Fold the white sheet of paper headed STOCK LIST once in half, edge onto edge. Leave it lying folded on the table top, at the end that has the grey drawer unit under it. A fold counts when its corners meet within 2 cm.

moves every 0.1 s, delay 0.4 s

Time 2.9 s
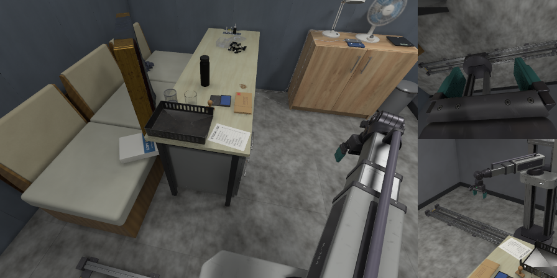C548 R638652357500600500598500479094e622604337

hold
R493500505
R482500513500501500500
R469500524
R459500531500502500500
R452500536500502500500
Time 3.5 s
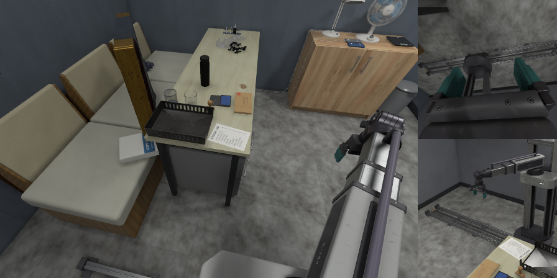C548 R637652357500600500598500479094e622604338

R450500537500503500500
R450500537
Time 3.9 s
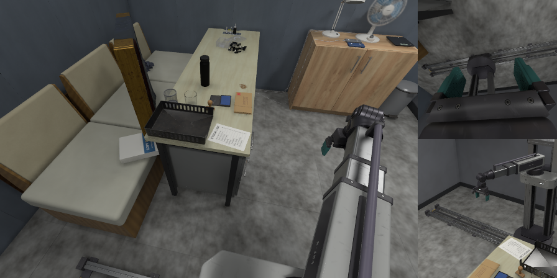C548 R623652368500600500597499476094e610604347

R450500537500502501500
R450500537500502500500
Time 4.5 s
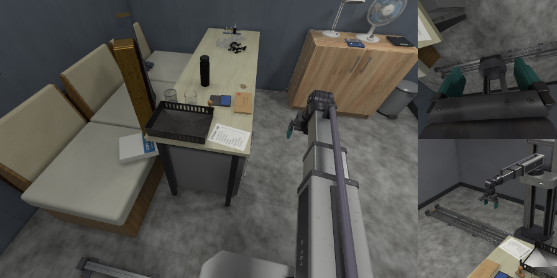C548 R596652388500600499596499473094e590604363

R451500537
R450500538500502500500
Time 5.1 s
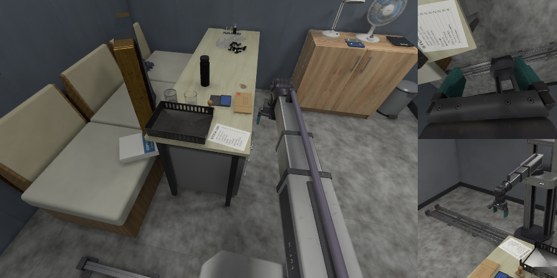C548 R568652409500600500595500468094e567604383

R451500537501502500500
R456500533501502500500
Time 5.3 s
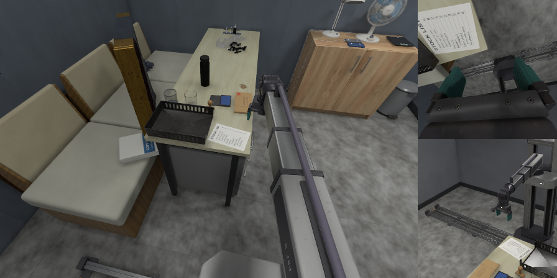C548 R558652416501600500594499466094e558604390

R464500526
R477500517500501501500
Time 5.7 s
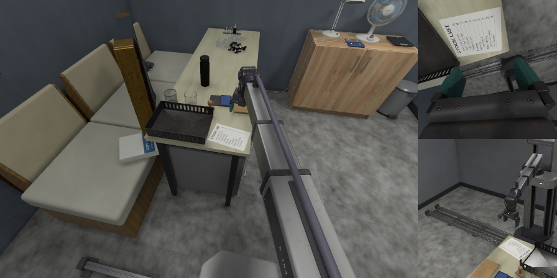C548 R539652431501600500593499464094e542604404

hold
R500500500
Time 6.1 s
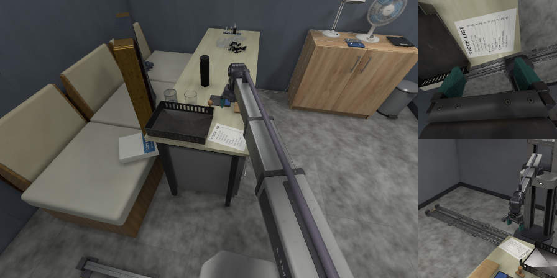C548 R531652437500600500593500463094e533604412

R500509500e500509500
R500516500e500516500
R500522500e500521500
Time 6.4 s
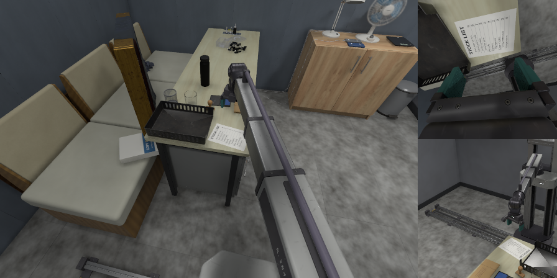C548 R531652437500600500593500463094e533604412

R500527500e500524500
R500532500e500525500
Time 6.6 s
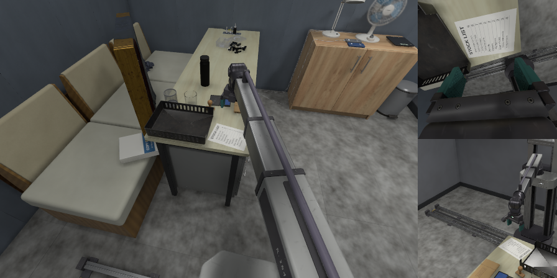C548 R531652437500600500593500463094e533604412

R500532500e500525500
R500531500e500525500
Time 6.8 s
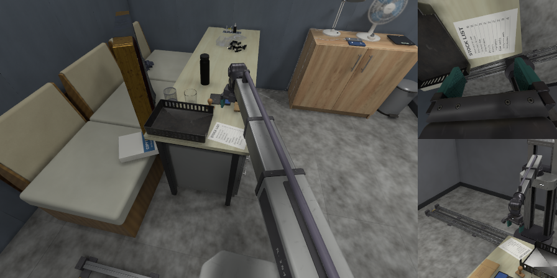C548 R531652437500600500593500463094e533603412

R500532500e500525500
R500531500e500524500
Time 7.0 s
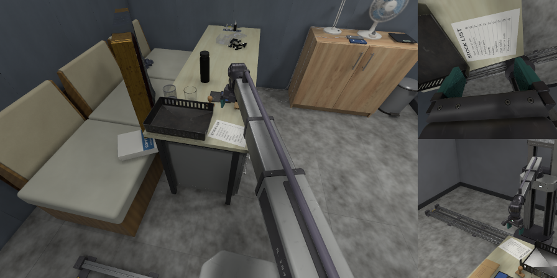C548 R531652437500600500593500463094e533602412

R500531500e500524500
R500532500e500525500
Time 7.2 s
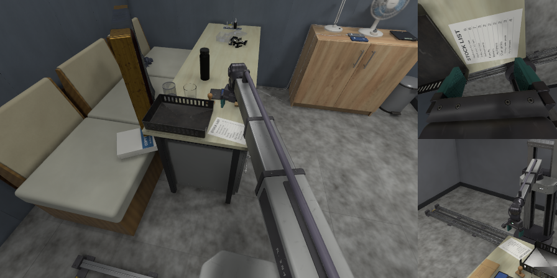C548 R531652437500600500593500463094e533602412

R500531500e500525500
R500531500e500525500
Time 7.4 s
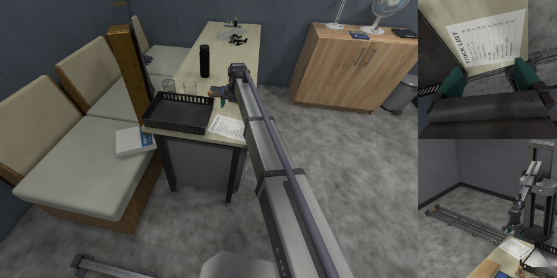C548 R531652437500600500593500463094e533604412

R500531500e500525500
R500531500e500524500
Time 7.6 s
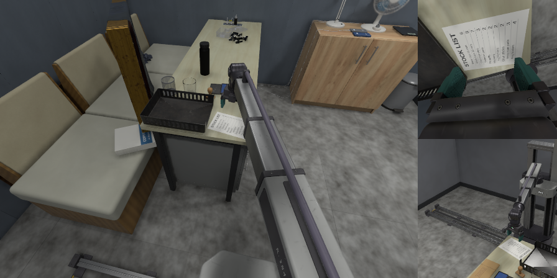C548 R531652437500600500593500463094e533602412

R500531500e500525500
R500530500e500525500
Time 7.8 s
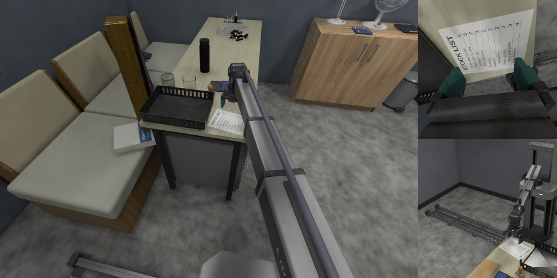C548 R531652437500600500593500463094e533604412

R500527500e500525500
R500521500e500521500
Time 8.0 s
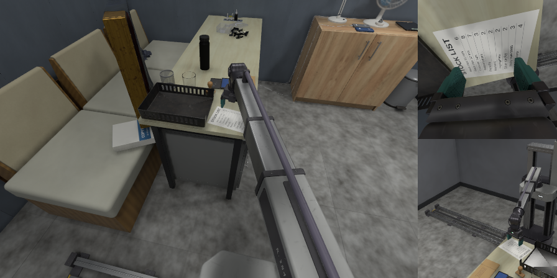C548 R531652437500600500593500463094e533602412

R500513500e500513500
R500504500
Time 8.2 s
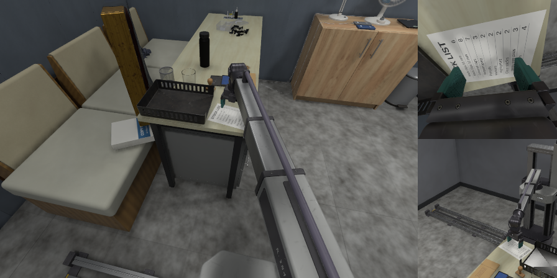C548 R531652437500600500593500463094e533604412

hold
hold
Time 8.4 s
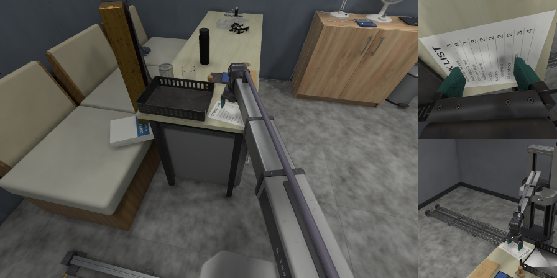C548 R531652437500600500593500463094e533602412

hold
R500500500
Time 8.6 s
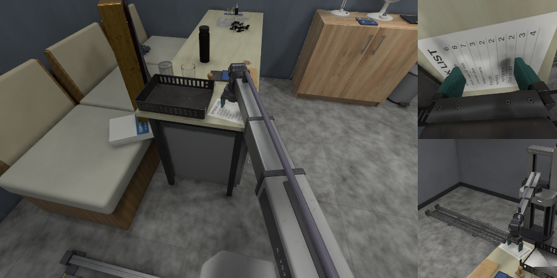C548 R531652437500600500593500463094e533603412

R500502500
R500503500
R500504500
R500504500
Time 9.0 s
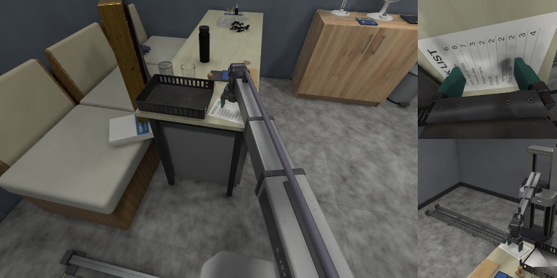C548 R531652437500600500593500463094e533604412

R500505500
R500505500
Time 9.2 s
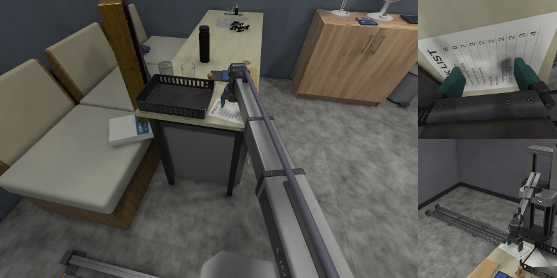C548 R531652437500600500593500463094e533603412

R500504500
R500503500
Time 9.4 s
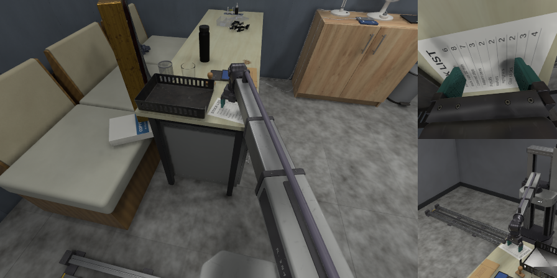C548 R531652437500600500593500463094e533603412

R500503500
hold
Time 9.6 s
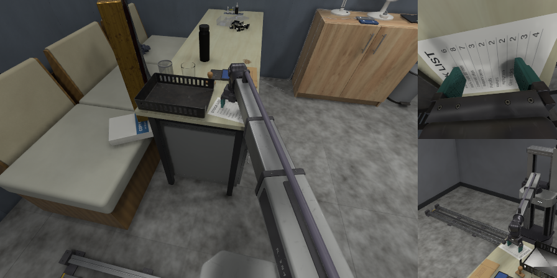C548 R531652437500600500593500463094e533603412

hold
hold
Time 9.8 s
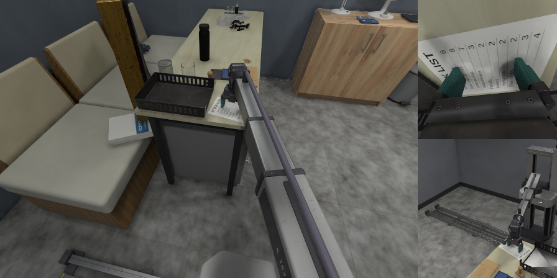C548 R531652437500600500593500463094e533604412

R500500500500500500490
R500500500500500500490
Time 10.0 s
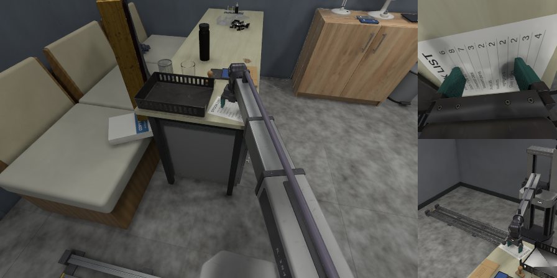C548 R531652437500600500593500463094e533604412

R500500500500500500490
hold
R500500500500500500490
R500500500500500500490
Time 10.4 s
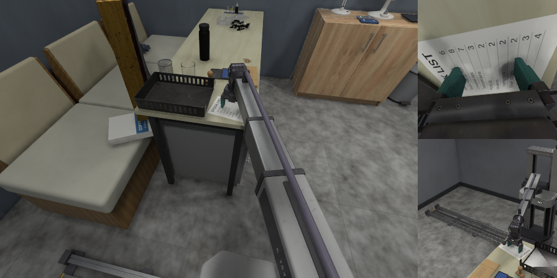C548 R531652437500600500593500463094e533604412

R500500500500500500490
R500500500500500500490
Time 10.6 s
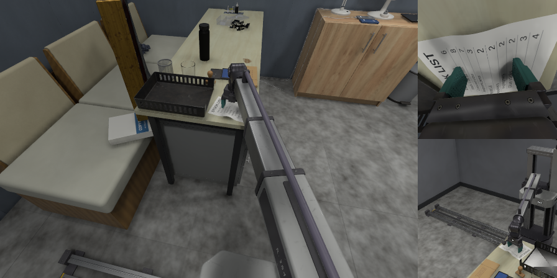C548 R531652437500600500593500463084e533604412

hold
R500500500500500500490
R500500501500500500490
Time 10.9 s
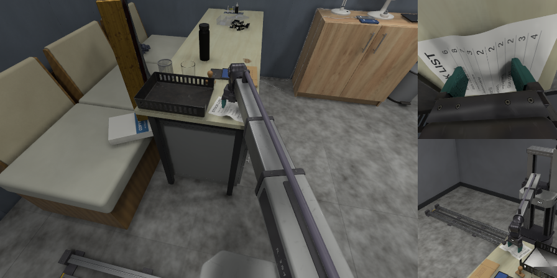C548 R531652437500600500593500463084e533604412

R500500501500500500490
R500500500500500500490
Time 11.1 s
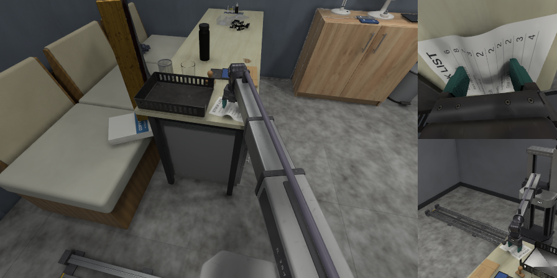C548 R531652437500600500593500463074e533604412

R500500500500500500490
hold
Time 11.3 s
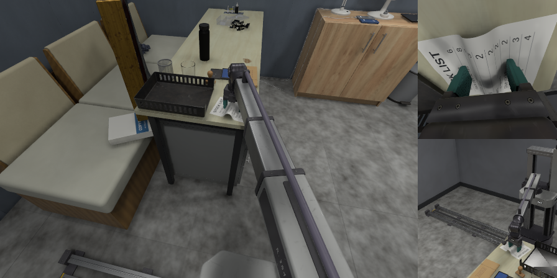C548 R531652437500600500593500463065e533604412

R500500500500500500497
hold
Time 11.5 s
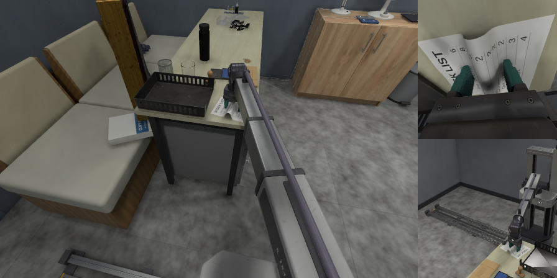C548 R531652437500600500593500463055e533604412

hold
hold
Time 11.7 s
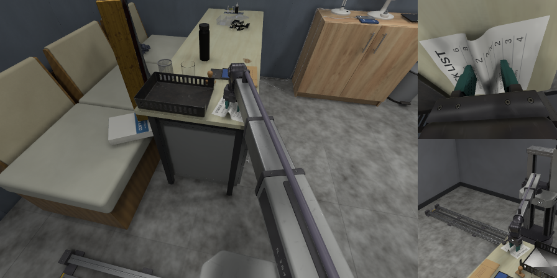C548 R531652437500600500593500463048e533604412

hold
hold
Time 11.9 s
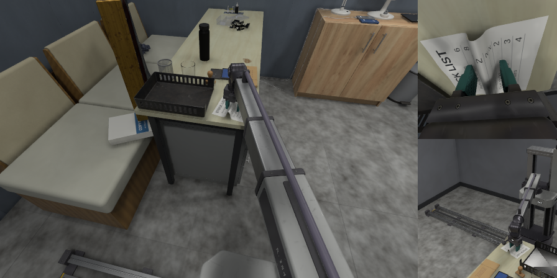C548 R531652437500600500593500463045e533604412

R500495500e500495500
R500488500e500487500
R500482500e500482500
R500483500e500483500
hold
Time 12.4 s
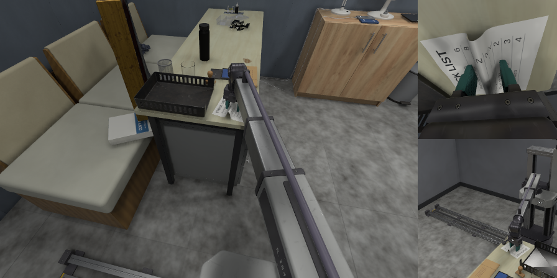C548 R531652437500600500593500463045e533604412

hold
hold
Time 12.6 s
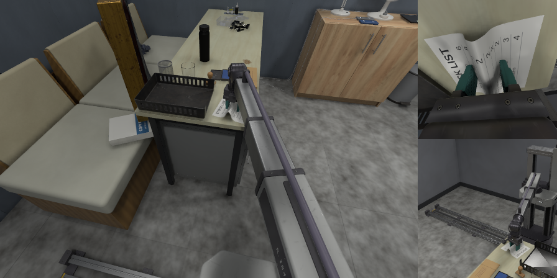C548 R531652437500600500593500463045e533605412

hold
hold
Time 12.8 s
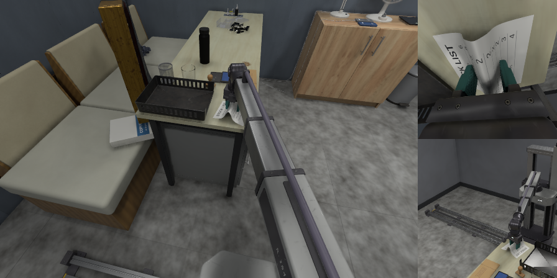C548 R531652437500600500593500463045e533604412

R500500500500500500490
R500500500500500500490
